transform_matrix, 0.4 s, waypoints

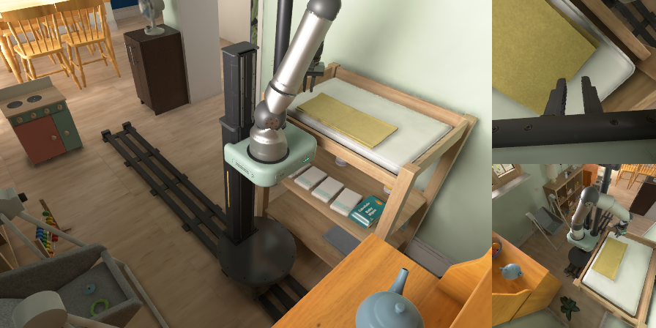R -89 367 988, 0 0 -100, -72 -70 0, 20. Base. Camera 740 -731 1689, -57 50 -65, 66 75 1
matrix: 0.696 -0.718 -0.001 -0.089 -0.718 -0.696 -0.001 0.367 0.000 0.001 -1.000 0.988; gripper: 0.020
base: 0.000 0.000 0.000

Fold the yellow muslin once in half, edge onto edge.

matrix: 0.946 -0.323 -0.005 -0.081 -0.323 -0.946 -0.001 0.342 -0.005 0.003 -1.000 0.996
